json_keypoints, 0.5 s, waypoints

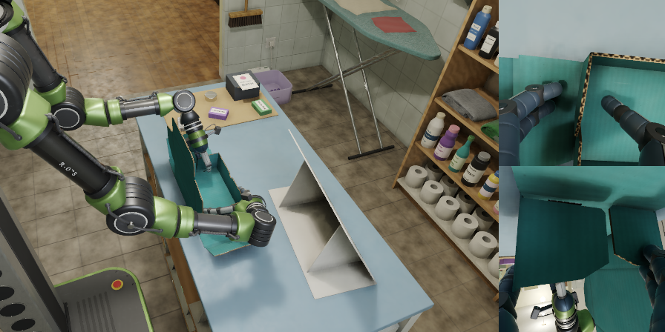R 536 -109 67, -34 81 -48, -92 -38 2, 126, tips 0 -75 145, 12 75 146, -12 73 147. L 548 100 49, 20 -1 -98, -1 -100 0, 47, tips 0 31 146, 12 -30 146, -12 -37 147. Base. Camera 204 -879 1025, 34 64 -69, 91 -42 6
{"right": {"points": [577.2, -205.5, 124.6, 603.4, -80.5, 66.2, 468.5, -136.6, 68.4], "thumb": [0.0, -75.4, 145.2], "index": [11.5, 75.2, 146.1], "middle": [-11.5, 73.0, 146.7]}, "left": {"points": [523.9, 100.3, 166.3, 547.4, 65.9, 48.8, 547.9, 133.3, 48.5], "thumb": [0.0, 30.7, 145.7], "index": [11.5, -30.0, 146.2], "middle": [-11.5, -37.5, 146.6]}, "base": [0.0, 0.0, 0.000]}

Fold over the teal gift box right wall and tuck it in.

{"right": {"points": [574.8, -205.9, 119.2, 598.2, -81.4, 63.6, 471.6, -135.7, 59.3], "thumb": [0.0, -72.4, 146.2], "index": [11.5, 57.0, 151.7], "middle": [-11.5, 77.7, 144.8]}, "left": {"points": [540.1, 132.6, 255.0, 559.6, 72.3, 146.0, 560.0, 148.3, 131.5], "thumb": [0.0, 37.8, 145.7], "index": [11.5, -37.0, 147.2], "middle": [-11.5, -37.2, 147.0]}, "base": [-0.1, 0.0, 0.000]}
